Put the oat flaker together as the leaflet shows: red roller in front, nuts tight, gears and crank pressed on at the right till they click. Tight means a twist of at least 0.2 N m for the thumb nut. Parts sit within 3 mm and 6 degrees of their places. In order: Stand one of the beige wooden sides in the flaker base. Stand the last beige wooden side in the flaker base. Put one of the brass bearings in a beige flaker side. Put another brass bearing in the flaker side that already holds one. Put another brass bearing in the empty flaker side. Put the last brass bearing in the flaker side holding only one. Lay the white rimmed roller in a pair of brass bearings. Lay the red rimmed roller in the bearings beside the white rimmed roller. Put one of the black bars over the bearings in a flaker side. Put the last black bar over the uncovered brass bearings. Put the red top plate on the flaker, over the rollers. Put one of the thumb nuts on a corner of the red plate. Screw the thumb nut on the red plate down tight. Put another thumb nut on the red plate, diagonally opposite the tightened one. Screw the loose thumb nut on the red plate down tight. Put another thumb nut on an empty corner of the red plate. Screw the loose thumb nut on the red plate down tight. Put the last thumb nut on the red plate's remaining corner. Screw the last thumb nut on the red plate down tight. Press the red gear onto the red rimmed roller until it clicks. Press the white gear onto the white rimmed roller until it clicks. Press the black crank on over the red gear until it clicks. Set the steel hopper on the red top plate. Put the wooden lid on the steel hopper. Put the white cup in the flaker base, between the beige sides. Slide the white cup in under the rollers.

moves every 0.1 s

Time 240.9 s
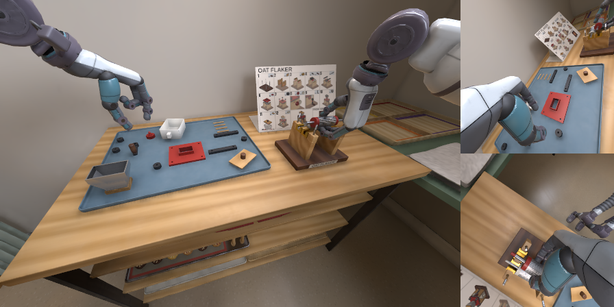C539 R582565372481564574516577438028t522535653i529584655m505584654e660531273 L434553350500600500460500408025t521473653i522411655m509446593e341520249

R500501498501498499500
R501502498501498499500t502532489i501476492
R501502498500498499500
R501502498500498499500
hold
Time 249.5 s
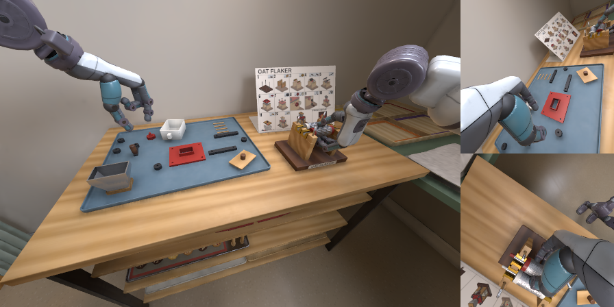C539 R582575372479552583514586450029t522534653i530583654m506584654e665537264 L434554351500600500460500408025t521473653i522411655m509446593e341521249

R500500500t502525492i499482494m500491497
Rt501509498i500494498m500497499
Rt500499500i500501500m500501500
hold
Rm500501500
Rt500500499i500501500
Rt500498500i500503500m500503500
Rt500492500i500507500m500507500
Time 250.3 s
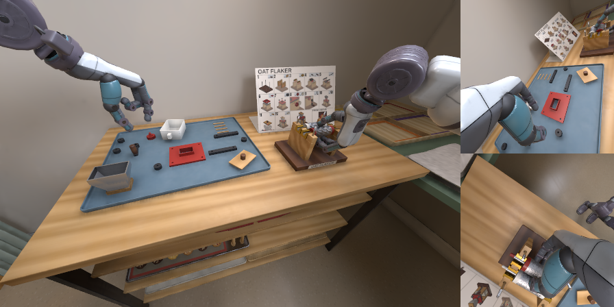C539 R582575372479552583514586450035t522531653i530587655m506587654e665537264 L434554351500600500460500408025t521473653i522411655m509446593e341521249

Rt500492500
Rt500495500i500503500m500503500
hold
Rm500499500
Ri499499500
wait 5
R500501501
hold
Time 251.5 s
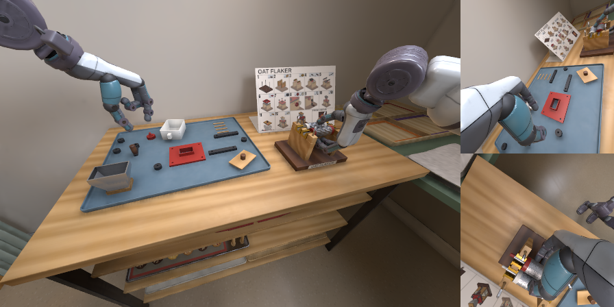C539 R582575372479552583514586450046t522525653i529591655m506591654e665537264 L434554351500600500460500408025t521473653i522411655m509446593e341521249

hold
hold
R501498498
R501497496
R502496494501500500500
R502495491
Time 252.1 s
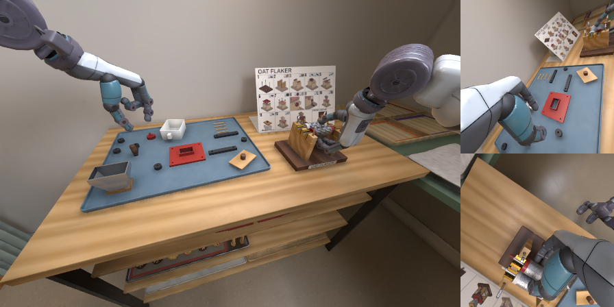C539 R583574370479551584514586451046t522525653i529591655m506591654e666537263 L434554351500600500460500408025t521473653i522411655m509446593e341521249

R503492488
R503490487
R504489487
R503490486
R503492488
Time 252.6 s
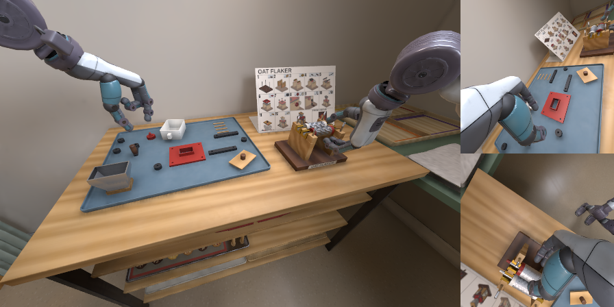C539 R585569363479551584514586451046t522525653i529590655m506591654e668537258 L434554351500600500460500408025t521473653i522411655m509446593e341521249

R503494491
R502497493
R501499495
R500499497
hold
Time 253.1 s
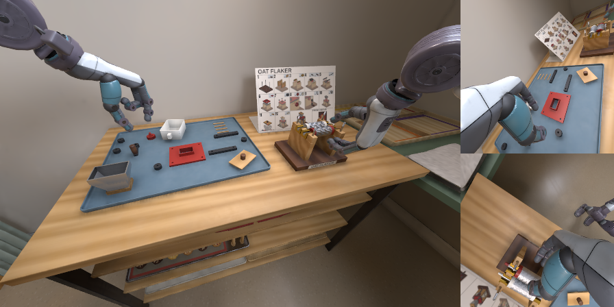C539 R585567360479551584514586451046t522525653i529590655m506591654e669537255 L434554351500600500460500408025t521473653i522411655m509446593e341521249

R500500500
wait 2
Lt500504501i500494501m499500505
Lt500516502i500481502m499498523
Lt500529501i504471501m497473550
Lt500532499i505469498m496433554
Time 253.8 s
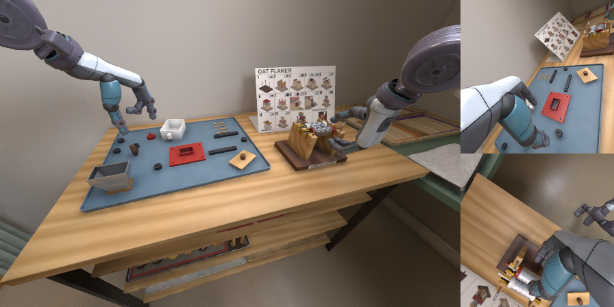C539 R585567361479551584514586451046t522525653i529590655m506591654e669537255 L434554351500600500460500408064t521494655i524386657m506434632e341521249

Lt500525497i507481498m498436536
Lt500514497i504489498m500456511
Lm501479500
hold
R500499500 Lt500498500i500501500m500497499
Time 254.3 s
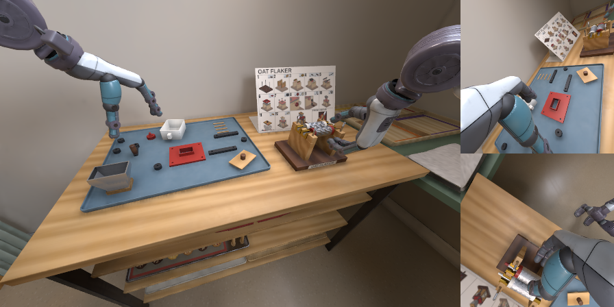C539 R585567361479551584514586451046t522525653i529590655m506591654e669537255 L434554351500600500460500408119t521514652i529372654m506371655e341521249

R501496499498501500500 L502500501500499500500t500497501
R501492498497503500500 L504500502t500499500i501501500m500501500
R501486497495506499500 L508501503500498500500t500497501i501500499m500503500
R502481496493508499500 L510501504500496500500t500494501i500496499m500502500
R504477496490511500500 L513502505500495500500t500489503i500499500m500504501
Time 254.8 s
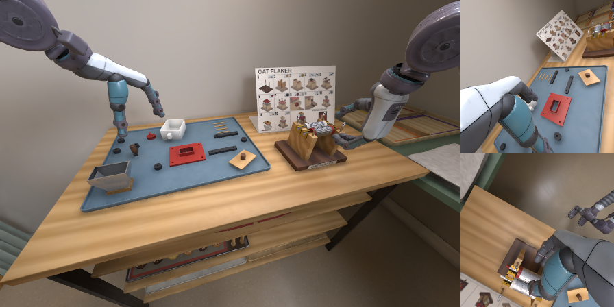C539 R587561359487558580509581443046t522525653i529590655m506591654e667535259 L438554352500600500464500407111t522508653i530377656m506374654e343520252

R506475496488513500500e490485521 L514502506500495500500t500496500i500496498m500502500
R507476497488513499500 L516503507500495500500t500497499i500500499m500505500
R507479499488514499500 L516503508500494500500t500501499i500501499
R507486501489514501500 L516504507500494500500t500498499i500504500m500505500e510491515
R507492502490515502500 L515505506500495500500t500496500i500506500m500505500
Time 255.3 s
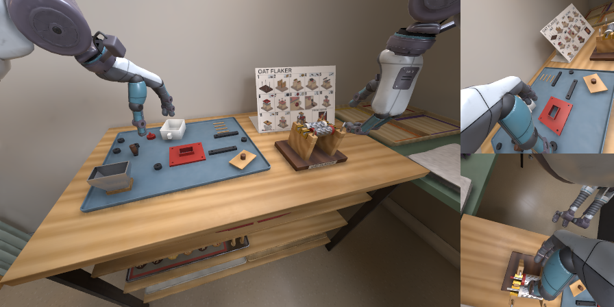C539 R591551357505574568492568427045t522525653i529590655m506591654e662529269 L446556356501600500474500404102t522502653i530380655m506381654e347517260

R508496502492516503500 L515504506501495500500m500505500
R509497503493516504500 L515505506501494500500t500495500i500504500m500505500
R510497504494516505500 L515504506500494500500t500495500i500504500m500505500
R511498505495516506500 L515505505500495501500i500506500m500505500
R511498506495516506500 L515505506500495501500t500496500i500504500m500505500
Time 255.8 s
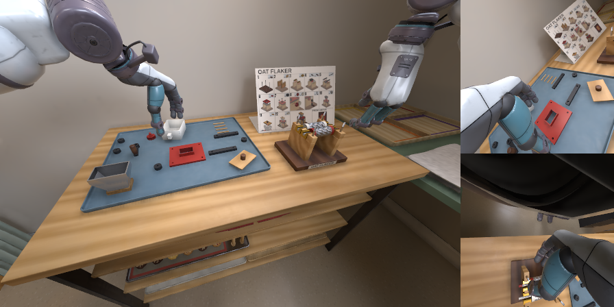C539 R597550358516582555465557426045t522525653i529590655m506591654e660528273 L454559359500600500483500401087t522496653i530388655m506389654e353515268

R511498506495516505500 L515505507500495500500t500496500i500505500m500505500
R511498506495516505500 L514505507500495500500t500496500i500504500m500505500e512494514
R511498507495516505500 L514506506500494500500t500496500i500505500m500505500
R512497507494516505500e499497501 L514505505501494500500t500496500i500504500m500505500
R513497506494516506500 L515506505501495500500t500495500i500505500m500505500
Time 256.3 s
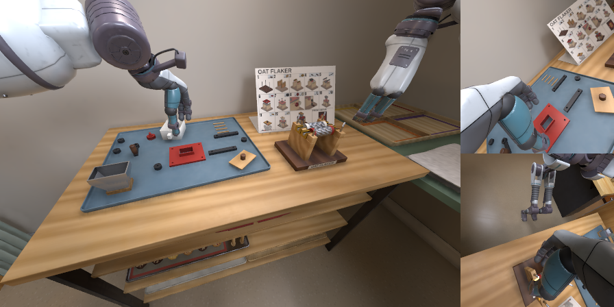C539 R603549361522589540439544435045t522525653i529590655m506591654e659528274 L461561362500600500494500400074t522490653i529394655m506396654e359513276

R513497506495516506500 L514506506500495500500i500504500m500505500
R512499506495516505500 L514507506500494500500t500495500i500505500m500505500
R511499507495516505500 L514507506500494500500t500496500i500505500m500505500
R511499507495516505500 L514507506500495500500t500495500i500506500m500505500e515495514
R511499507495515505500 L514507506500496500500i500505500m500505500
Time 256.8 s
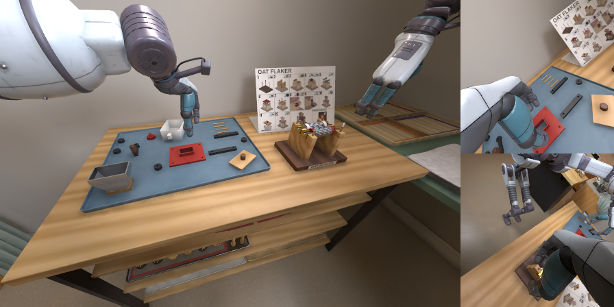C539 R609549364522595524418531452045t522525653i529590655m506591654e659528275 L469565366500600500504500400059t522483653i529402655m506404654e366511283

R511499506495515505500 L514507505500496500500t500495500i500505500m500505500
R512500507495516506500 L513508505500495500500t500493500i500505500m500505500
R512500507495516506500 L514507505501496500500t500495500i500506500m500505500
R512501507495516505500 L514507506501496501500t500496500i500506500m500505500
R510500507495516505500e501499497 L513507506500496501500t500496500i500506500m500505500
